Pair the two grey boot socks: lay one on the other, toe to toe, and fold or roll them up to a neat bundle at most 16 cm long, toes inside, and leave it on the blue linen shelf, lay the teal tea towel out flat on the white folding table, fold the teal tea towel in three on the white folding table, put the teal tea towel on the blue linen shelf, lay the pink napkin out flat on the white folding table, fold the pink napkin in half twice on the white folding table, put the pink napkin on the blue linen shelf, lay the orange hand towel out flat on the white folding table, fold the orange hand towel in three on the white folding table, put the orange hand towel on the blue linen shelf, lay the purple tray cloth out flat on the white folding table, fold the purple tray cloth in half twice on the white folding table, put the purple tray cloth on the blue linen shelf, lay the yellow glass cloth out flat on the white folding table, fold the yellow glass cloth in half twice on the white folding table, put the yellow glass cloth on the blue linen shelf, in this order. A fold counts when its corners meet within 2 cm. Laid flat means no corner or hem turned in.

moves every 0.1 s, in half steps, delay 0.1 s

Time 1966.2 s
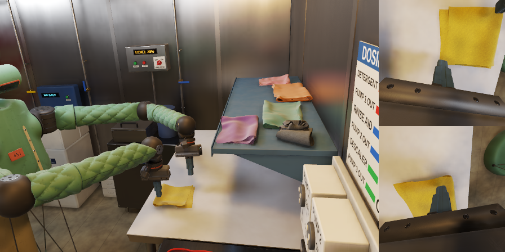C520 R454671526503600500401503511000e365603435 L488663552502595468406513531000e424622679

R479496500503500497500 L504504461498492506500
R476496500504500495500 L503508450496492505500e514510444
R472496499504500495500 L501510443496490505500
R469494502504500495500 L498510441498490506500
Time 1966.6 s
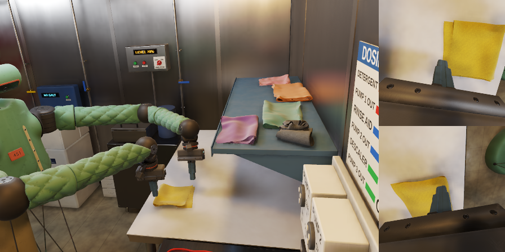C520 R450670526506600502401506511000e363603432 L490665543500594465404509525000e425623672

R471496504 L495514441498492506500
R475496502503500497500 L496514444496492505500
R480496502 L496514452495492503500
R485496503501500498500 L498512462496494502500
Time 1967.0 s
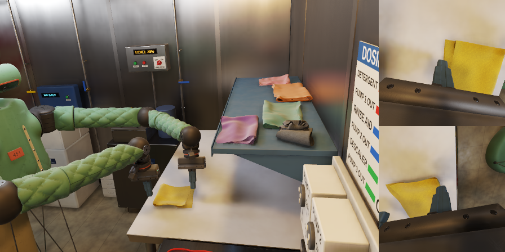C520 R445670527509600504401508511000e359603428 L490669531498593463402505519000e428626662

R490500502 L498510475499496502500e504510461
R492504501 L497512485499498502500
R493512502 L498514487497498500500
R496518502 L496516489497498500500
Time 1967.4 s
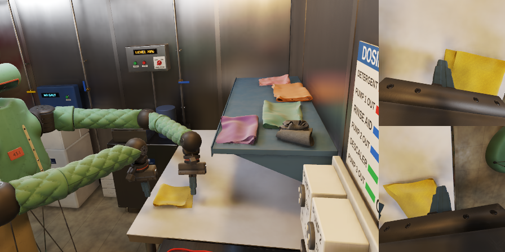C520 R443671527509600504401508511000e358603427 L490672525497592462401504516000e428627657

R496524502 L495516490497498500500
R494526500 L497516492499498502500
R494524500 L495512493499498502500
R496520502 L495510493
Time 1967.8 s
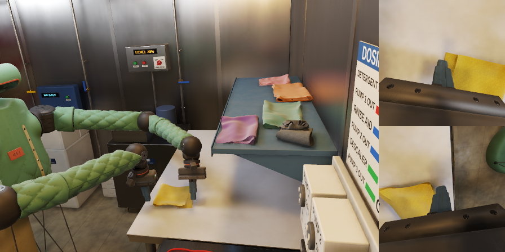C520 R442677527509600504401508511000e358606427 L489676523497592460401503514000e428630655

R496514502 L495508496497500500500
R496508502 L497506497
hold
R497500500
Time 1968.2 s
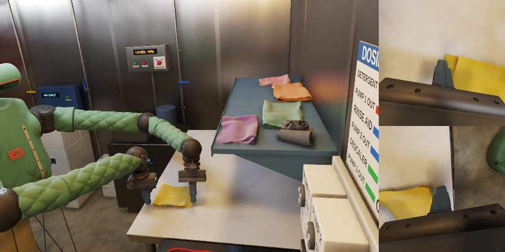C520 R442680527509600504401508511000e358608427 L489679522497591459401503514000e428632655

R497498500
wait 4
R499496502 L499496502
hold
hold
hold
L497498500
L497500500
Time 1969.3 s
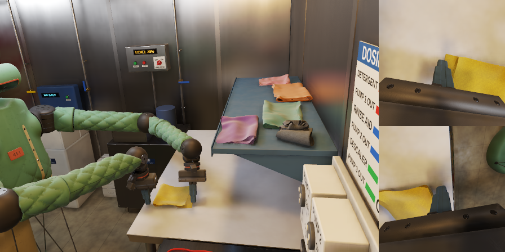C520 R442680527509600504401508511000e359608427 L489678522497591459401503514000e428632655

L497500500
L497502500
hold
L499502502
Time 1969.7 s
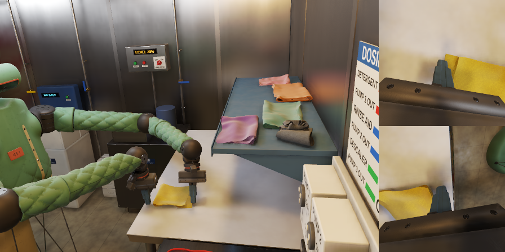C520 R442680527509600504401508511000e359608427 L489680522497591459401503514000e428633655

L499500502
L497502500
L497502500
L497502500
